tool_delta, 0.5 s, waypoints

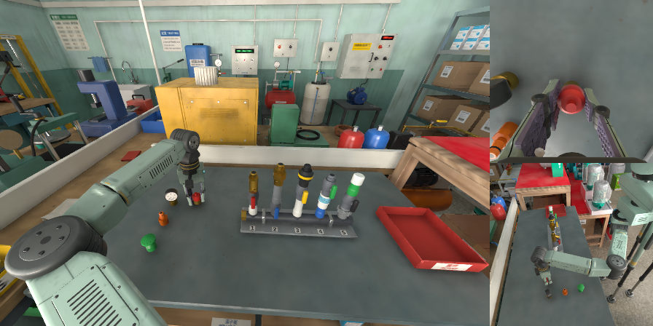R -187 487 511, 0 100 0, 99 0 15, 31. Base. Camera 519, 0 54 84, 100 0 0

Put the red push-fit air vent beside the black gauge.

R499500505500500500491 B500500500
